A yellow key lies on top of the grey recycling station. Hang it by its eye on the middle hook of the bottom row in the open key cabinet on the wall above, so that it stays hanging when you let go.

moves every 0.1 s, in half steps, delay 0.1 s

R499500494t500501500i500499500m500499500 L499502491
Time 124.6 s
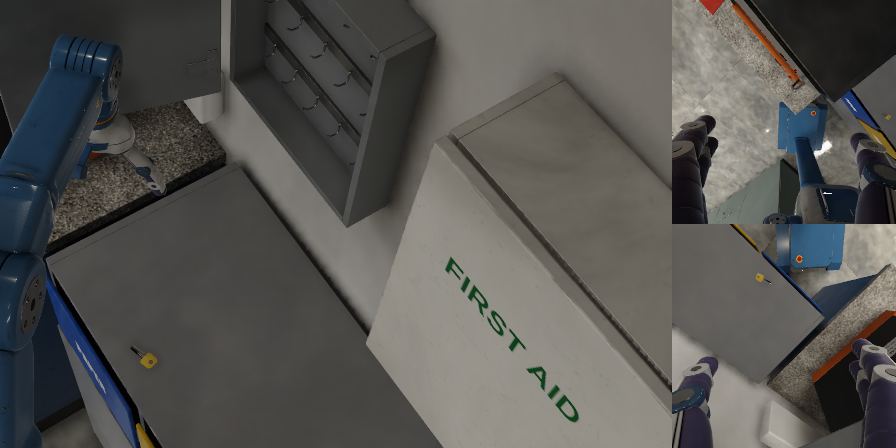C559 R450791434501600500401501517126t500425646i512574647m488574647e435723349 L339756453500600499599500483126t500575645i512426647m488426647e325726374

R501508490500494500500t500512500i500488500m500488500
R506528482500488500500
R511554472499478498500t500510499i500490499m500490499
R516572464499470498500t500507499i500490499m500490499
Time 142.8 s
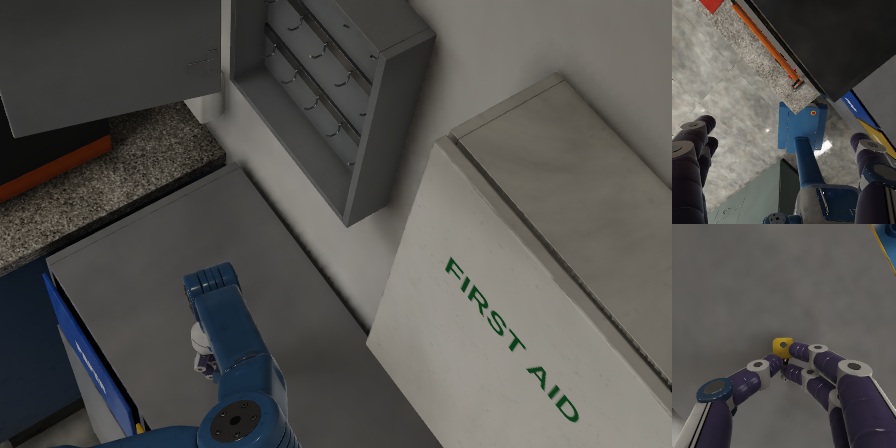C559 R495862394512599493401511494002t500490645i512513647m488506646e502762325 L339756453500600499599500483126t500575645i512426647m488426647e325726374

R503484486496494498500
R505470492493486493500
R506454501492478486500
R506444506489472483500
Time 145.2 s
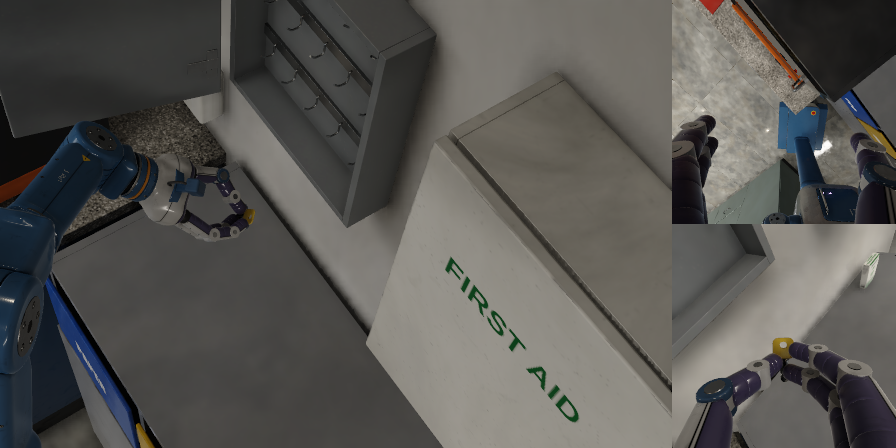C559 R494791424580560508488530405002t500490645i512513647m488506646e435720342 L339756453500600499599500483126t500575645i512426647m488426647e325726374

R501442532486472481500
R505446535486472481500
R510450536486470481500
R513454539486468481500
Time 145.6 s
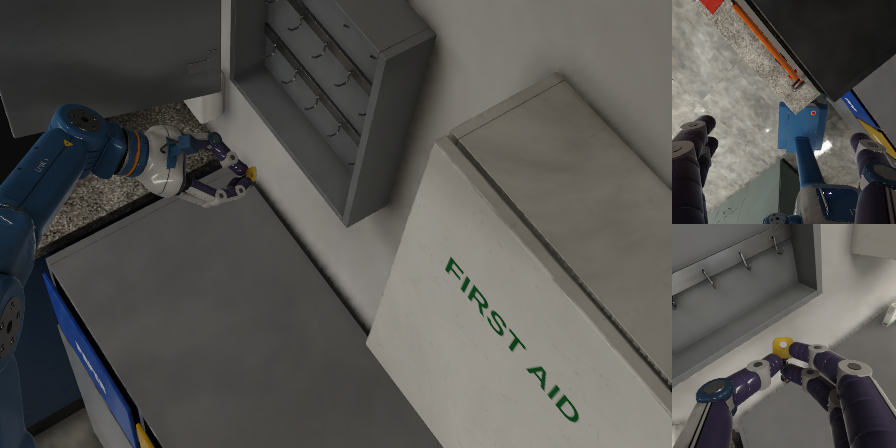C559 R495779432585549519511519402002t500490645i512513647m488506646e431720341 L339756453500600499599500483126t500575645i512426647m488426647e325726374

R516462537486470481500
R519468538487470482500
R516476530489476486500
R513484520492484491500
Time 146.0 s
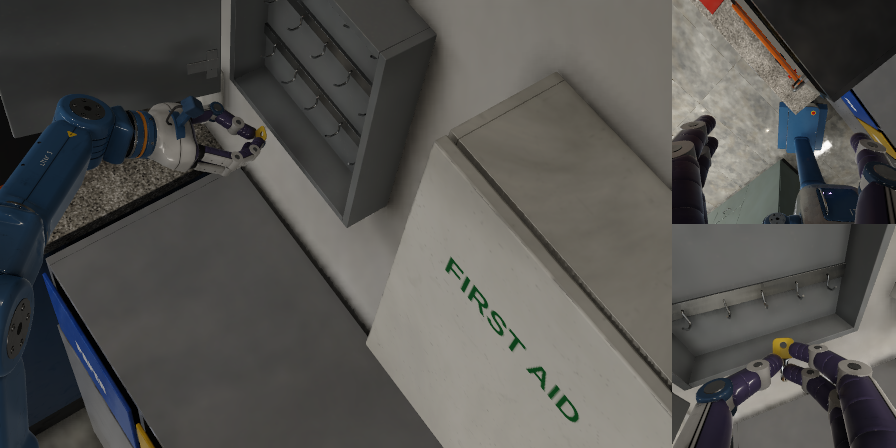C559 R498771441585541533534506406002t500490645i512513647m488506646e434720341 L339756453500600499599500483126t500575645i512426647m488426647e325726374

R506490510497490495500
R502492503
R501496497501498497500
hold
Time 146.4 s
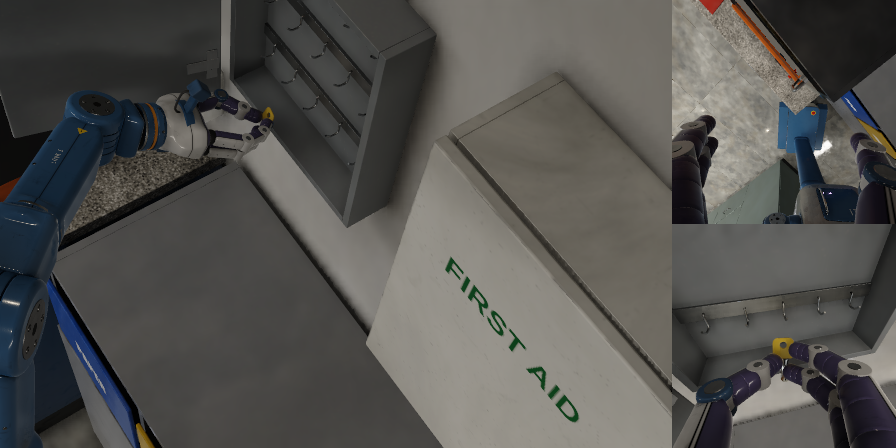C559 R500769445584538538542500409002t500490645i512513647m488506646e437720341 L339756453500600499599500483126t500575645i512426647m488426647e325726374

hold
hold
R521488499500498500500
R540480504
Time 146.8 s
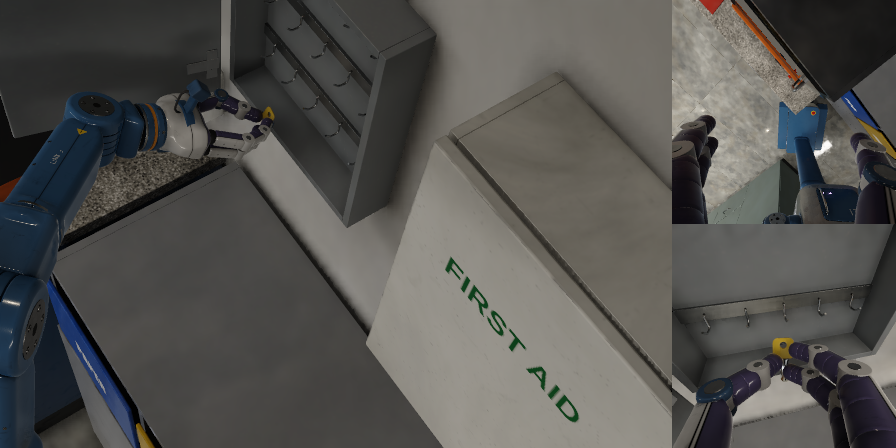C559 R500769446584538539542500409002t500490645i512513647m488506646e437720341 L339756453500600499599500483126t500575645i512426647m488426647e325726374

R548484506
R543494504
R527502502
R512504500
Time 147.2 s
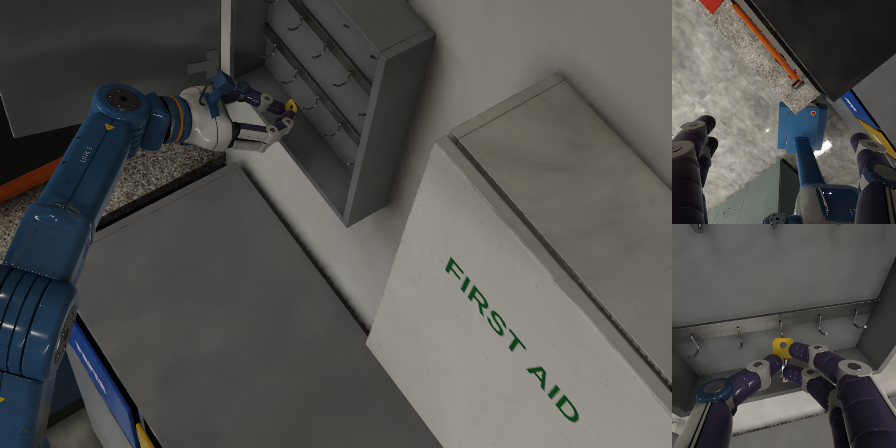C559 R508767448584538540543500410002t500490645i512513647m488506646e445722342 L339755453500600499599500483126t500575645i512426647m488426647e325726374

R503502498
hold
R501500494
hold
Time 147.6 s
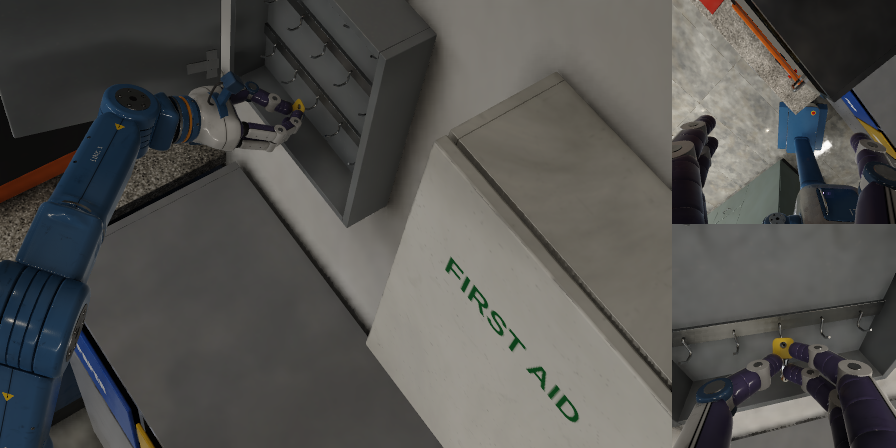C559 R510767448584538540543500410002t500490645i512513647m488506646e447722343 L339756453500600499599500483126t500575645i512426647m488426647e325726374

hold
hold
R500498496
R504500495
R508504497
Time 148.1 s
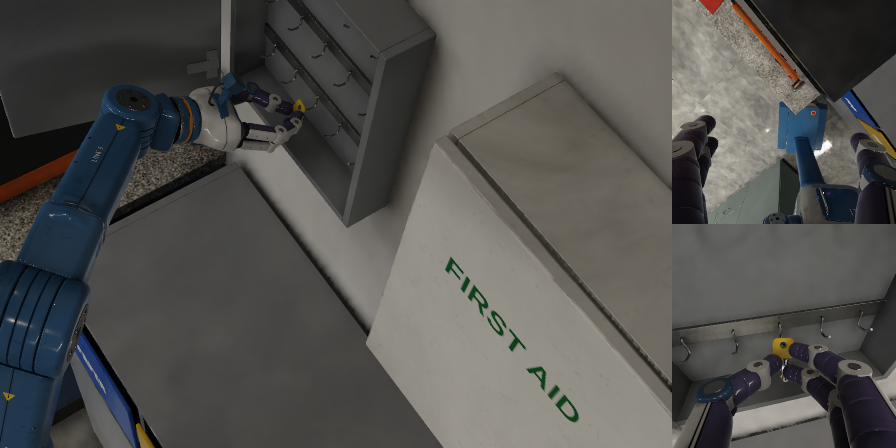C559 R510768448584538540543500410002t500490645i512513647m488506646e447722343 L339756453500600499599500483126t500575645i512426647m488426647e325726374

R508506497
R506506499
R506506499
R506506499
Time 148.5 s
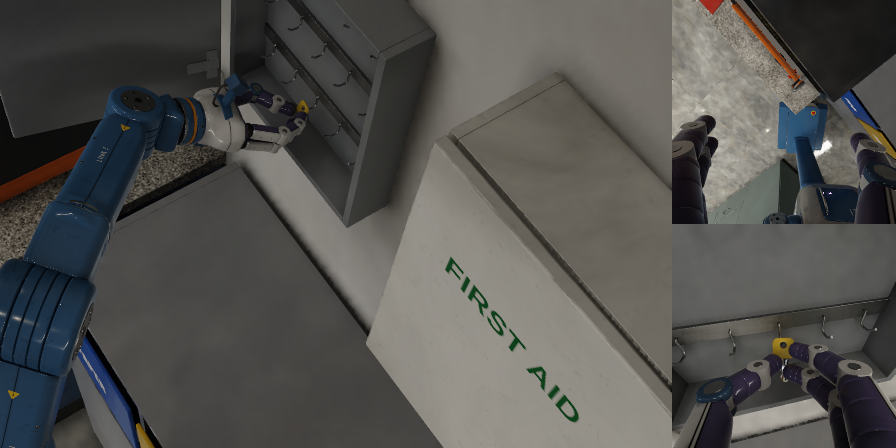C559 R511769449584538540543500410002t500490645i512513647m488506646e448723344 L339756453500600499599500483126t500575645i512426647m488426647e325726374

R506504499
R506502499
R507502500
hold
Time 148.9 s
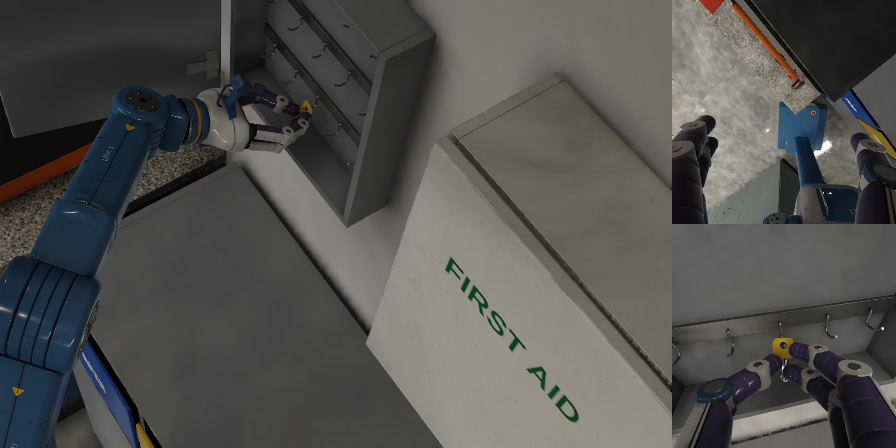C559 R513770450584538540543500410002t500490645i512513647m488506646e449724345 L339756453500600499599500483126t500575645i512426647m488426647e325726374

hold
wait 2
R500498493
Rt500514493i500488495m500492496
R501498494t500500497i500500498m500505499
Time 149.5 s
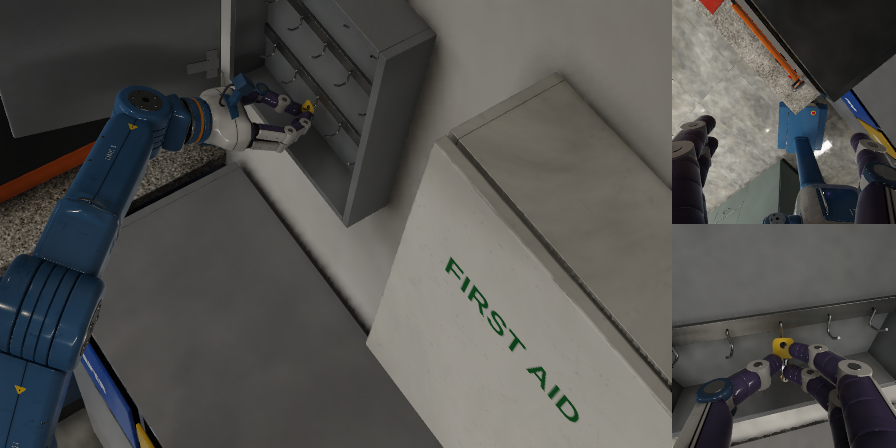C559 R513771451584538540543500410002t500490645i512513647m488506646e450724345 L339756453500600499599500483126t500575645i512426647m488426647e325726374

R502498496t500484500i500513500m500519501
R502498496t500478501i500517500m500521501
Rt500480502i500516501m500520502
Rt500490501
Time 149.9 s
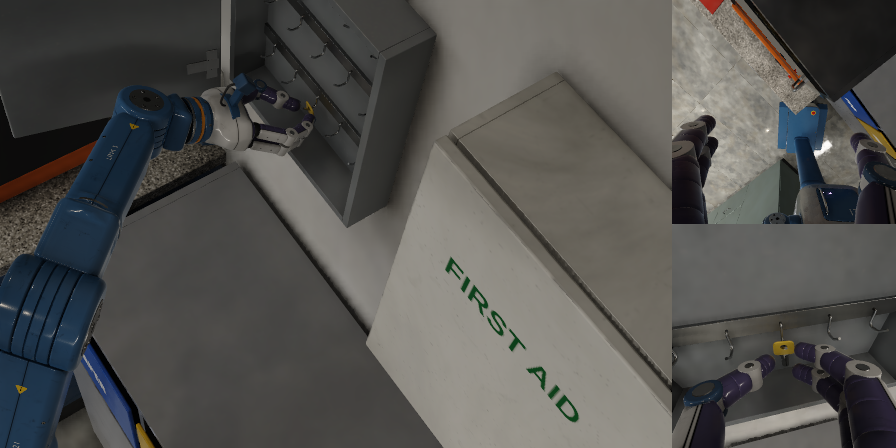C559 R513771451584538540543500410025t500478645i512522646m488519646e450724346 L339756453500600499599500483126t500575645i512426647m488426647e325726374

R494496490
R484494486m500502500
R465492477500502500500
R442496470499506498500
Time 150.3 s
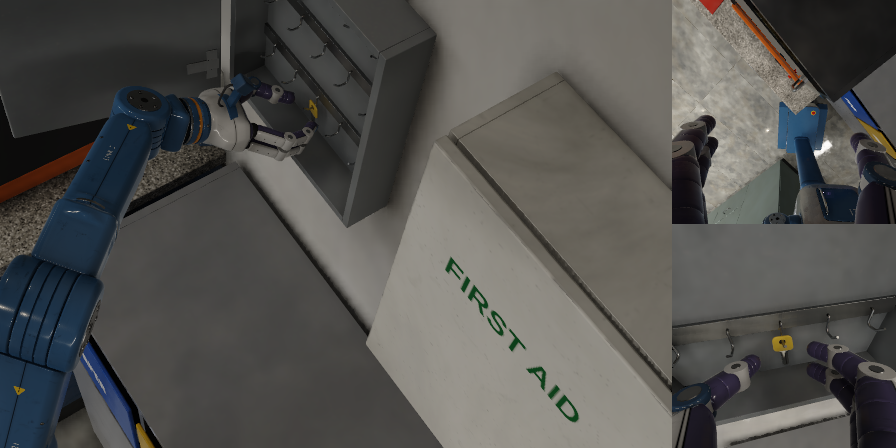C559 R512770450584538540543500410045t500468646i512530647m488530647e449723345 L339756453500600499599500483126t500575645i512426647m488426647e325726374

R424500465498508497500
R417502464496510498500
R425502466496510498500
R444502474497508499500
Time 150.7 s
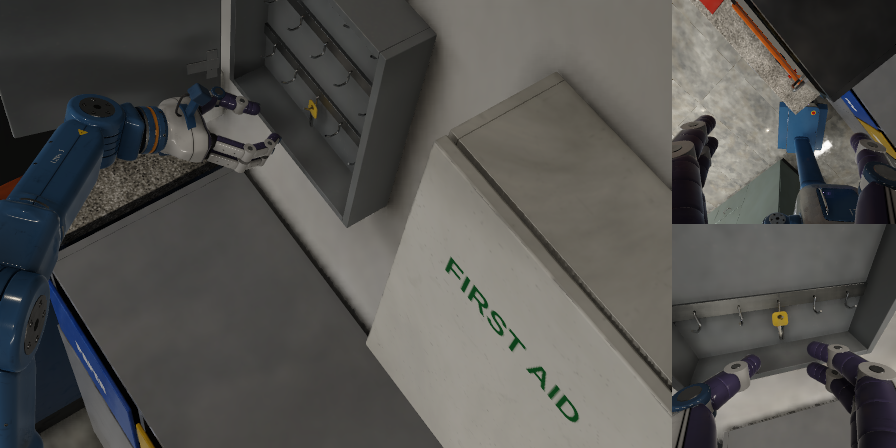C559 R498770444586536535538498408045t500468646i512530647m488530647e434720343 L339756453500600499599500483126t500575645i512426647m488426647e325726374

R465500482
R486498490
R496500493500500500500
R500498496
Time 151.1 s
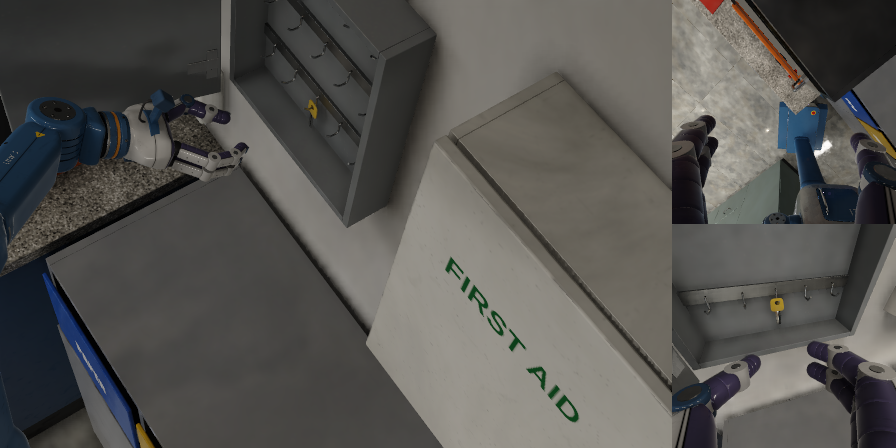C559 R490771440588536531535497406045t500468646i512530647m488530647e424720342 L339756453500600499599500483126t500575645i512426647m488426647e325726374

hold
hold
hold
R500498496
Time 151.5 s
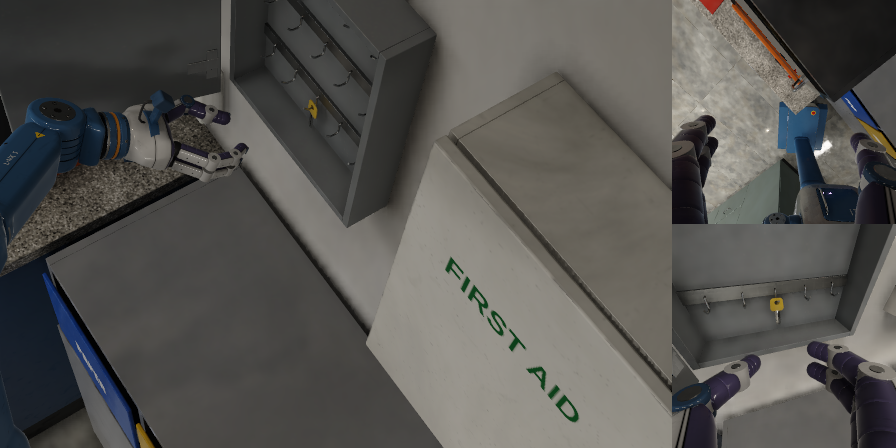C559 R490771440588536531535496406045t500468646i512530647m488530647e424720342 L339756453500600499599500483126t500575645i512426647m488426647e325726374

hold
hold
hold
hold
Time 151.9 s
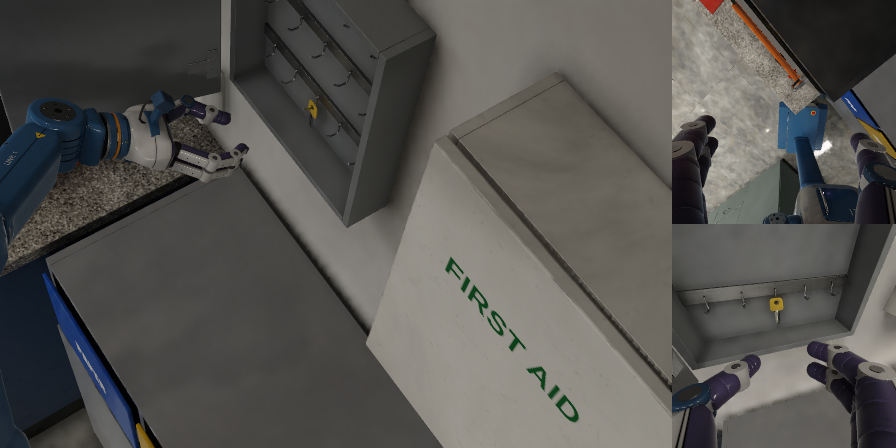C559 R490771440588536531535497406045t500468646i512530647m488530647e424720342 L339756453500600499599500483126t500575645i512426647m488426647e325726374

hold
hold
hold
hold
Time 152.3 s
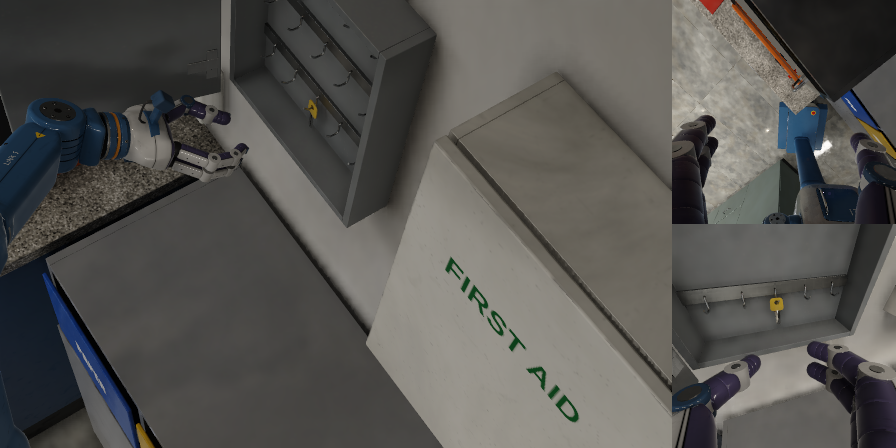C559 R490771440588536531535496406045t500468646i512530647m488530647e424720342 L339756453500600499599500483126t500575645i512426647m488426647e325726374

done
